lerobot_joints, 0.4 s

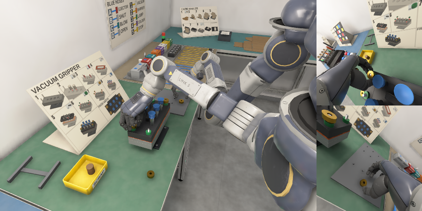R joints 12 28 52 88 13 -92 -68, 430 -461 854, 0 0 -100, 99 11 0, 37, tips 15 21 124, 24 73 125, 6 72 125, -10 41 66, -21 39 59. L joints -74 62 60 60 -86 -88 73, 498 -76 933, 0 1 -100, -64 -77 -1, 19, tips 15 -30 124, 24 -65 125, 6 -64 125, -10 -40 65, -21 -39 58. Torso joints 616. Base. Camera 194 401 1411, 32 -75 -57, -92 -40 0
{"right_j1.pos": 11.7, "right_j2.pos": 28.1, "right_j3.pos": 52.5, "right_j4.pos": 88.3, "right_j5.pos": 12.6, "right_j6.pos": -92.0, "right_j7.pos": -67.6, "right_grip.pos": 38, "right_thumb_x.pos": 14.8, "right_thumb_y.pos": 21.1, "right_thumb_z.pos": 124.1, "right_index_x.pos": 23.8, "right_index_y.pos": 73.0, "right_index_z.pos": 124.9, "right_middle_x.pos": 6.2, "right_middle_y.pos": 72.4, "right_middle_z.pos": 125.0, "right_ring_x.pos": -9.7, "right_ring_y.pos": 40.6, "right_ring_z.pos": 66.1, "right_little_x.pos": -20.9, "right_little_y.pos": 39.4, "right_little_z.pos": 59.3, "left_j1.pos": -73.5, "left_j2.pos": 61.9, "left_j3.pos": 60.0, "left_j4.pos": 59.5, "left_j5.pos": -86.4, "left_j6.pos": -87.5, "left_j7.pos": 72.8, "left_grip.pos": 20, "left_thumb_x.pos": 15.0, "left_thumb_y.pos": -30.1, "left_thumb_z.pos": 124.1, "left_index_x.pos": 23.7, "left_index_y.pos": -65.1, "left_index_z.pos": 125.4, "left_middle_x.pos": 6.0, "left_middle_y.pos": -63.5, "left_middle_z.pos": 125.1, "left_ring_x.pos": -10.1, "left_ring_y.pos": -40.4, "left_ring_z.pos": 64.7, "left_little_x.pos": -21.2, "left_little_y.pos": -39.5, "left_little_z.pos": 58.3, "t1.pos": 615.7, "forward.pos": 0.0, "left.pos": 0.0, "turn_left.pos": 0.0}

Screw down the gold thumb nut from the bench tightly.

{"right_j1.pos": 11.8, "right_j2.pos": 28.2, "right_j3.pos": 52.4, "right_j4.pos": 88.4, "right_j5.pos": 12.6, "right_j6.pos": -92.1, "right_j7.pos": -67.6, "right_grip.pos": 38, "right_thumb_x.pos": 14.5, "right_thumb_y.pos": 21.2, "right_thumb_z.pos": 124.8, "right_index_x.pos": 23.8, "right_index_y.pos": 72.9, "right_index_z.pos": 124.9, "right_middle_x.pos": 6.3, "right_middle_y.pos": 72.5, "right_middle_z.pos": 124.9, "right_ring_x.pos": -9.7, "right_ring_y.pos": 40.6, "right_ring_z.pos": 66.1, "right_little_x.pos": -21.1, "right_little_y.pos": 39.5, "right_little_z.pos": 59.1, "left_j1.pos": -79.9, "left_j2.pos": 55.9, "left_j3.pos": 63.1, "left_j4.pos": 76.0, "left_j5.pos": -72.7, "left_j6.pos": -74.1, "left_j7.pos": 39.7, "left_grip.pos": 4, "left_thumb_x.pos": 15.9, "left_thumb_y.pos": -43.7, "left_thumb_z.pos": 119.9, "left_index_x.pos": 22.7, "left_index_y.pos": -57.9, "left_index_z.pos": 123.8, "left_middle_x.pos": 5.5, "left_middle_y.pos": -56.0, "left_middle_z.pos": 122.1, "left_ring_x.pos": -10.1, "left_ring_y.pos": -40.2, "left_ring_z.pos": 60.7, "left_little_x.pos": -20.9, "left_little_y.pos": -39.5, "left_little_z.pos": 54.7, "t1.pos": 614.7, "forward.pos": 0.0, "left.pos": 0.0, "turn_left.pos": 0.0}
